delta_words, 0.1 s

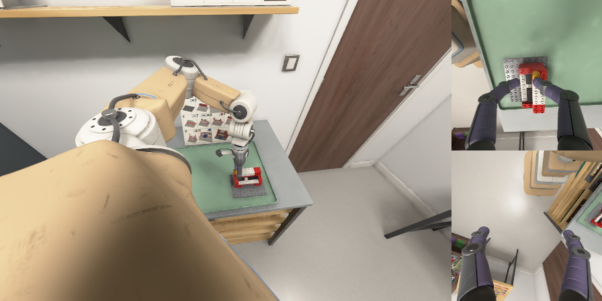R 333 194 -108, 0 100 0, -53 0 84, 126, tips 0 -74 146, 0 74 147. L 49 537 390, 0 100 0, -10 0 100, 21, tips 0 19 145, 0 -19 147. Base. Head 58 46. Camera 651, 0 72 70, 100 0 0

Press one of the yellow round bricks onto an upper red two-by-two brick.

R right 0 L down 5 tipaway 0 open 1t500502501i500500500 B500500500
